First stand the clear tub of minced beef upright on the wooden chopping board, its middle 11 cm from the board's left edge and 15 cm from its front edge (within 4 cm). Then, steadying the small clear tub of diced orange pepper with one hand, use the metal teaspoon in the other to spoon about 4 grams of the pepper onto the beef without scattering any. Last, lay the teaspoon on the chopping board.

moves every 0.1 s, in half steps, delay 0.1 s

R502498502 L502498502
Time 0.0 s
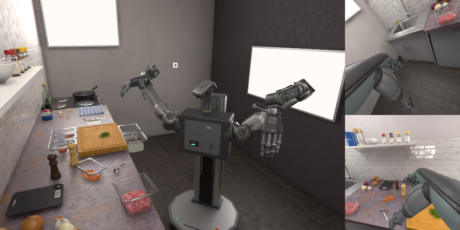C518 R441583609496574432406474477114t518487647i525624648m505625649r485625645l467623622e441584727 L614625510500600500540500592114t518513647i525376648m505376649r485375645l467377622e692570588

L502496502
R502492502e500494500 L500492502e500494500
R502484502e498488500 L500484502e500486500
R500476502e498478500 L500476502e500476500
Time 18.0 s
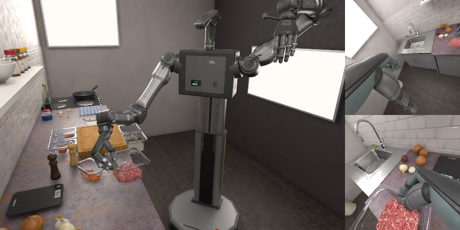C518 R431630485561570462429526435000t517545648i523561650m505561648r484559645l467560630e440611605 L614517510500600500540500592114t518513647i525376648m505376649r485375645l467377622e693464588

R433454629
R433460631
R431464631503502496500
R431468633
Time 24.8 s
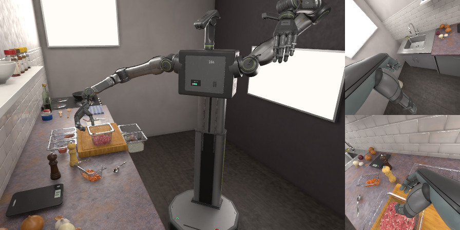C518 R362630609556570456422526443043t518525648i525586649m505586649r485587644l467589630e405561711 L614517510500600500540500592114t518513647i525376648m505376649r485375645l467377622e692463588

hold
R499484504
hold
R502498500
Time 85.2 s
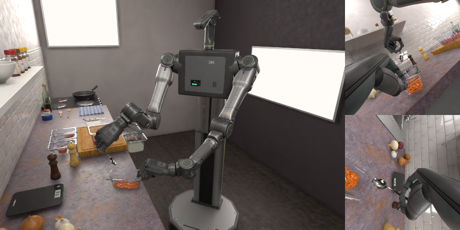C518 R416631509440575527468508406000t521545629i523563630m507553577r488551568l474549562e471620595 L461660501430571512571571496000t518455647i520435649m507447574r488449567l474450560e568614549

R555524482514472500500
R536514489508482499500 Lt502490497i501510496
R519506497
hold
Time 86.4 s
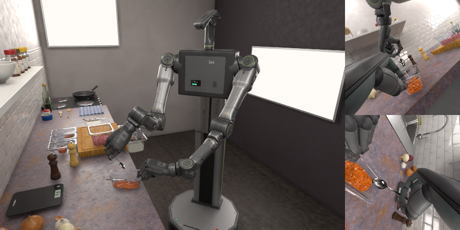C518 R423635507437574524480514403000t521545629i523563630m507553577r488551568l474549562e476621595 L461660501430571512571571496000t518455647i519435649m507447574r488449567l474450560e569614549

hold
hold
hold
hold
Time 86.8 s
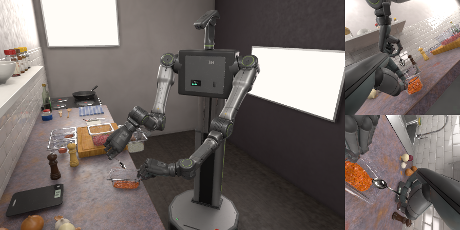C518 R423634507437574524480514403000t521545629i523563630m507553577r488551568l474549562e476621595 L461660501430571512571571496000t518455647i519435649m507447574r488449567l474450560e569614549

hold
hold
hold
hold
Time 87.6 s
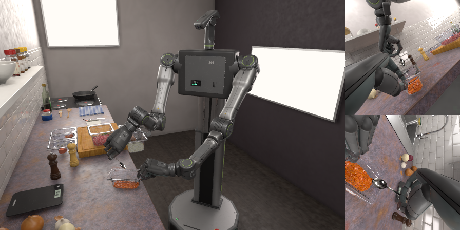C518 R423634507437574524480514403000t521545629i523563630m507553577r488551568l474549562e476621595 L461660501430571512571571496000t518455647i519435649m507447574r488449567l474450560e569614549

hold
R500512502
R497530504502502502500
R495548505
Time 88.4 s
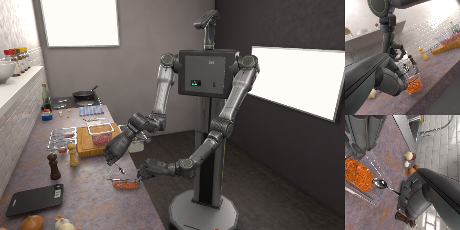C518 R422646507436572526477515404000t521545629i523563630m507553577r488551568l474549562e478624598 L461660501430571512571571496000t518455647i519435649m507447574r488449567l474450560e569614549

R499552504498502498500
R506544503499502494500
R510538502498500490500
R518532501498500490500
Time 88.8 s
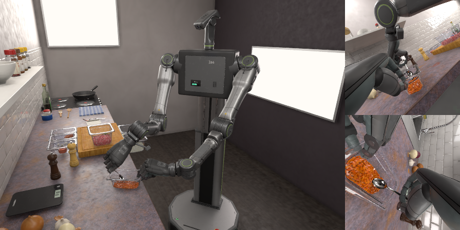C518 R422655507438574527476515404000t521545629i523563630m507553577r488551568l474549562e478625599 L461660501430571512571571496000t518455647i519435649m507447574r488449567l474450560e569614549

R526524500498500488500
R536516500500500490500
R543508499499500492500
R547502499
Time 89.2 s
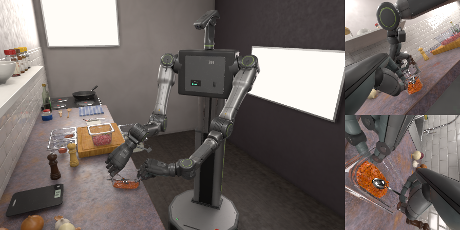C518 R426659507442577526477516404000t521545629i523563630m507553577r488551568l474549562e480625600 L461660501430571512571571496000t518455648i519435649m507447574r488449567l474450560e569614549

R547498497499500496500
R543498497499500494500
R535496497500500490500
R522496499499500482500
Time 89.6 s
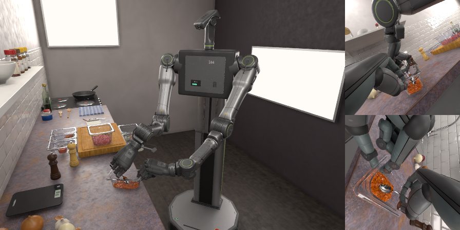C518 R433659507445580526478516404000t522546628i523563630m507553577r488551568l474549562e484626599 L461660501430571512571571496000t518455647i519435649m507447574r488449567l474450560e569614549

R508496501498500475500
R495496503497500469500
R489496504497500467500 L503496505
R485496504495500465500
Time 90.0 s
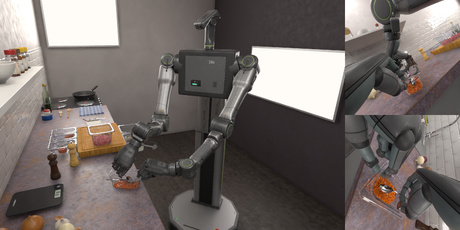C518 R435659506456586525480518404000t522546628i523563630m507553577r488551568l474549562e478624599 L461660501430571512571571496000t518455647i519435649m507447574r488449567l474450560e569614549

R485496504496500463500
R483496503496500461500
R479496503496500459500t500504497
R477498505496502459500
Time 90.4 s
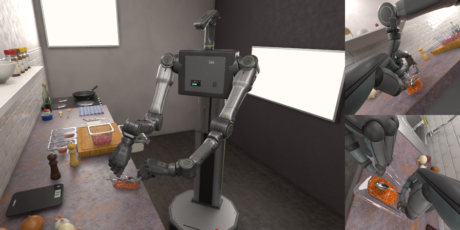C518 R433660507474594524484520403000t522546628i523563630m507553577r488551568l474549562e466622599 L461660501430571512571571496000t518455647i519435649m507447574r488449567l474450560e569614550

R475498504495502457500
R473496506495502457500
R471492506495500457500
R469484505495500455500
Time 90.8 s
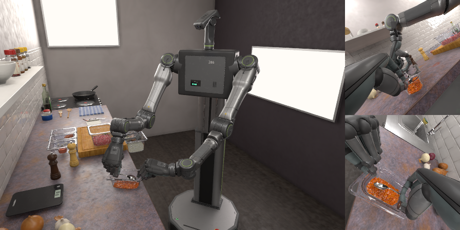C518 R429660507499598522489521403000t522546627i523563630m507553577r488551568l474549562e454617601 L461660501430571512571571496000t518455647i519435649m507447574r488449567l474450560e569614550

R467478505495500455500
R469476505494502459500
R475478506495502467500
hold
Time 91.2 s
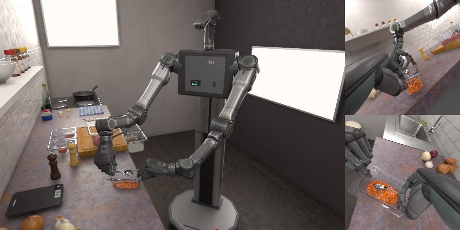C518 R425657507520596520493522403000t521547627i523562630m507553577r488551568l474549562e442610601 L461660501430571512571571496000t518455647i519435649m507447574r488449567l474450560e569614550

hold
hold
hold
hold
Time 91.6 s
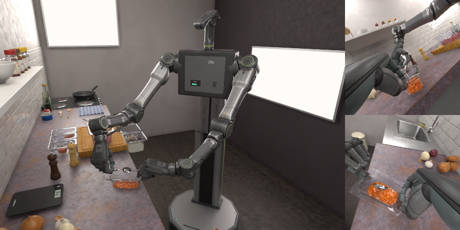C518 R424656507526595519494521402000t521547627i523562630m507553577r488551568l474549562e440609601 L461660501430571512571571496000t518455647i519435649m507447574r488449567l474450560e569614550

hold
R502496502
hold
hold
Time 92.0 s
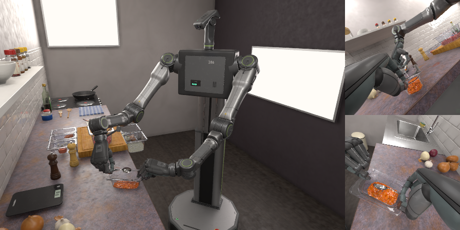C518 R424656507526595519494521402000t521547627i523562630m507553577r488551568l474549562e440609601 L461660501430571512571571496000t518455647i519435649m507447574r488449567l474450560e569614550

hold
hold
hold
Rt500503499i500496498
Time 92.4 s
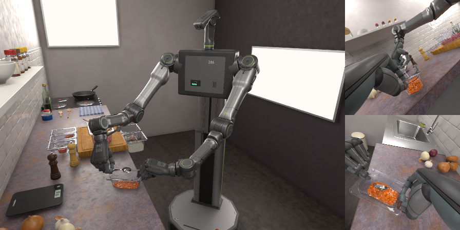C518 R424656507526595519494521402000t521547627i523562630m507553577r488551568l474549562e440609601 L461660501430571512571571496000t518455647i519435649m507447574r488449567l474450560e569614550

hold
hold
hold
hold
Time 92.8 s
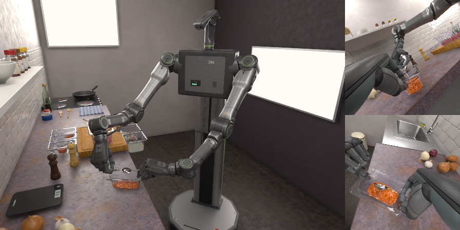C518 R424656507526595519494521402000t521547627i522562630m507553577r488551568l474549562e440609601 L461660501430571512571571496000t518455647i519435649m507447574r488449567l474450560e569614550

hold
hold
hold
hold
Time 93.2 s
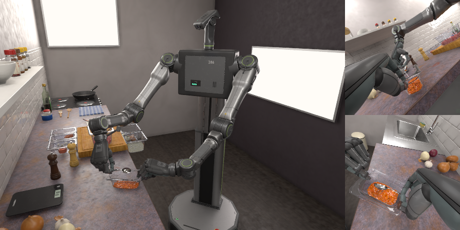C518 R424656507526595519494521402000t521547627i522562630m507553577r488551568l474549562e440609601 L461660501430571512571571496000t518455647i519435649m507447574r488449567l474450560e569614550

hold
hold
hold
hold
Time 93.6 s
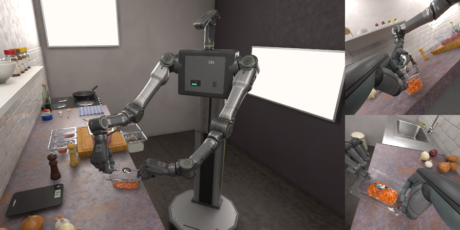C518 R424656507526595519494521402000t521547627i522562630m507553577r488551568l474549562e440609601 L461660501430571512571571496000t518455647i519435649m507447574r488449567l474450560e569614550

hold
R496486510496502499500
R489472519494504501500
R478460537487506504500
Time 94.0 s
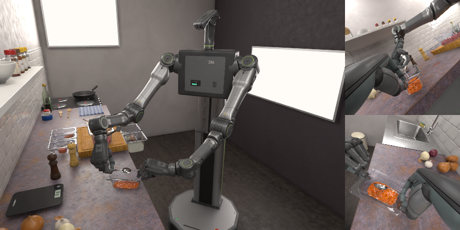C518 R424655508526595518494520402000t521547627i522562630m507553577r488551568l474549562e439610603 L461660501430571512571571496000t518455647i519435649m507447574r488449567l474450560e569614550

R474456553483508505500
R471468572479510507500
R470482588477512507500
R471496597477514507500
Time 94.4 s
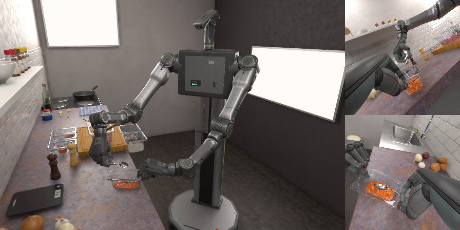C518 R419650516523597507489510401000t521547627i522562630m507553577r488551568l474549562e435615618 L461660501430571512571571496000t518455647i519435649m507447574r488449567l474450560e569614550

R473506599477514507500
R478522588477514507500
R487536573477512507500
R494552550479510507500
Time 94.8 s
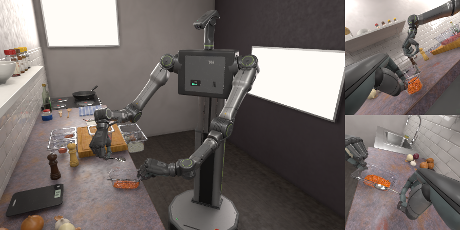C518 R414651530519598493481496402000t521547627i522562630m507553577r488551568l474549562e433622640 L461660501430571512571571496000t518455647i519435649m507447574r488449567l474450560e569614549

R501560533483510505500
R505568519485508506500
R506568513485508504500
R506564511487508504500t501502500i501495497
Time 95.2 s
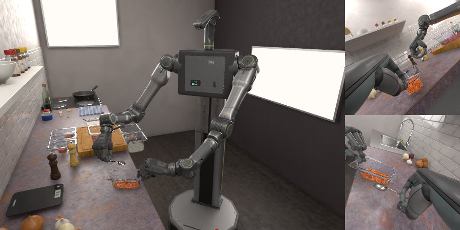C518 R413663535515597481476485404000t521547627i522562630m507553577r488551568l474549562e438628649 L461660501430571512571571496000t518455647i519435649m507447574r488449567l474450560e569614549

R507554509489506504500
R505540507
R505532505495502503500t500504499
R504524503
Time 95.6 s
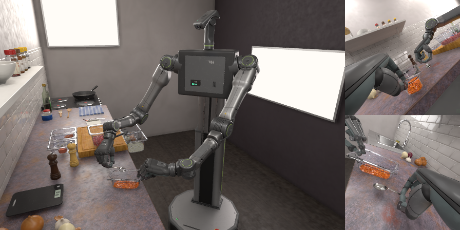C518 R413671536513596476473480406000t521546628i523561630m507553577r488551568l474549562e443631652 L461660501430571512571571496000t518455647i519435649m507447574r488449567l474450560e569614549

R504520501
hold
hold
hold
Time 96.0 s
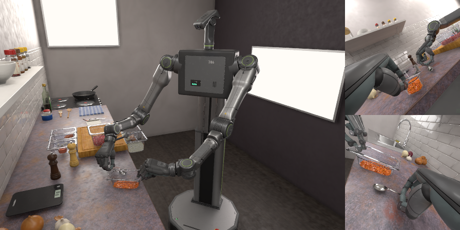C518 R413674536512596475473479406000t521547628i523561630m507553577r488551568l474549562e444631652 L461660501430571512571571496000t518455647i519435649m507447574r488449567l474450560e569614549

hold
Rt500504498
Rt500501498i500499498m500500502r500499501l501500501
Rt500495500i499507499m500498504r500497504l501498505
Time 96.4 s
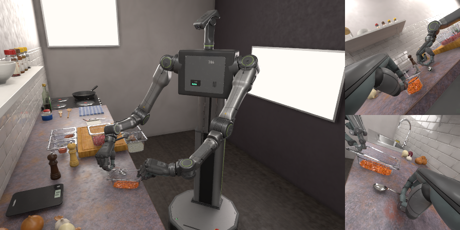C518 R413674536512596475473479406000t521547628i522562630m507553577r488551568l474549562e444632652 L461660501430571512571571496000t518455647i519435649m507447574r488449567l474450560e569614549

Rt500490502i499513500m500499508r501496506l501497505
Rt499490501i498513501m500500505r500499508l500498506
Rt500494500i499510501m500500503l500500504
R502498502i499504500m500500503r500501504l500500503
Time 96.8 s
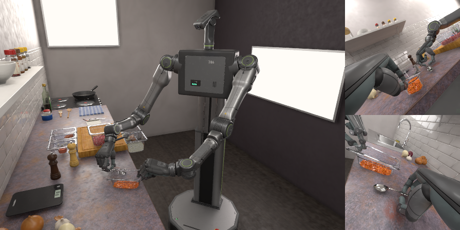C518 R414674536512596475473479406008t521537629i521575630m508552584r488547576l475546569e444632652 L461660501430571512571571496000t518455647i519435649m507447574r488449567l474450560e569614549

Ri500500499m500500505
hold
R502488500m500501502
R502476500i500499500
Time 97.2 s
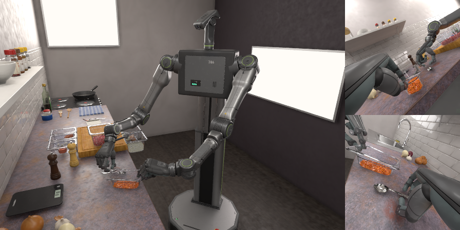C518 R413674536512596475473479406010t521536628i521577629m508551588r488548579l475546571e444631652 L461660501430571512571571496000t518455647i519435649m507447574r488449567l474450560e569614549

R500470500508500503500
R498472500517500509500
R496478497528502512500
R494484497534502515500
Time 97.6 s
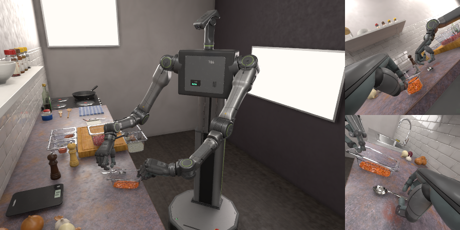C518 R413670536510597480474483405010t521536628i521576629m508552588r488548579l475546571e443630649 L461660501430571512571571496000t518455647i519435649m507447574r488449567l474450560e569614549

R494488497534502515500
R496492497528502514500
R498494500519500511500
hold
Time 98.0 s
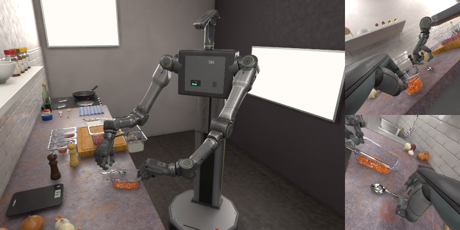C518 R411669536502600497473498404010t521536628i521576629m508552588r488548579l475546571e443629641 L461660501430571512571571496000t518455647i519435649m507447574r488449567l474450560e569614549

R502496502504500503500
hold
hold
hold
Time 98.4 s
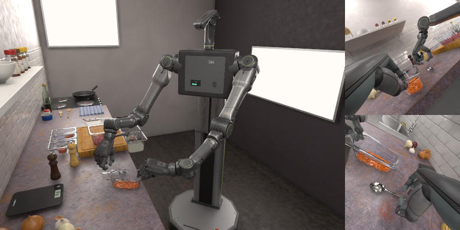C518 R411669536500600500473500404010t521536628i521576629m508552588r488548579l475546571e444629641 L461660501430571512571571496000t518455647i519435649m507447574r488449567l474450560e569614549

hold
hold
hold
hold
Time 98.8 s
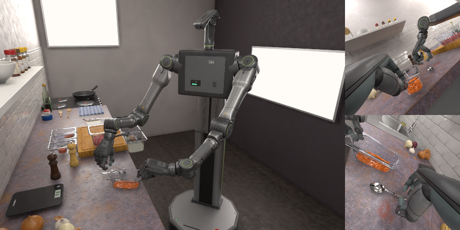C518 R411669536500600500473500404010t521536628i521576629m508552588r488548579l475546571e444629641 L461660501430571512571571496000t518455647i519435649m507447574r488449567l474450560e569614549

hold
hold
R500500498500490500500
R497502495500480500500
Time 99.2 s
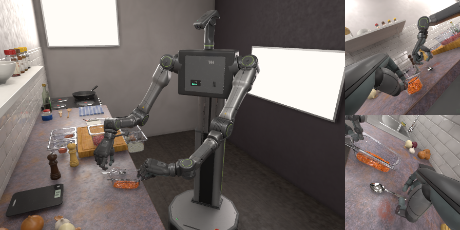C518 R411669536500600500473500404010t521536628i521576629m508552588r488548579l475546571e443629641 L461660501430571512571571496000t518455647i519435649m507447574r488449567l474450560e569614549

R491506491500470500500
R490510488500466500500
R493516491500472500500
R499520496500482500500
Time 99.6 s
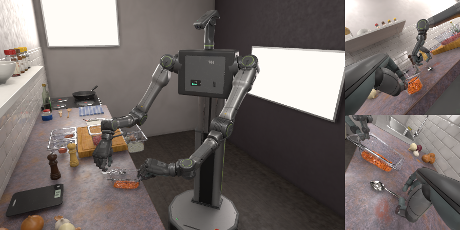C518 R409671534500600500491500400010t521536628i521576629m508552588r488548579l475546571e440627638 L461660501430571512571571496000t518455647i519435649m507447574r488449567l474450560e569614549

R502516498
hold
hold
hold
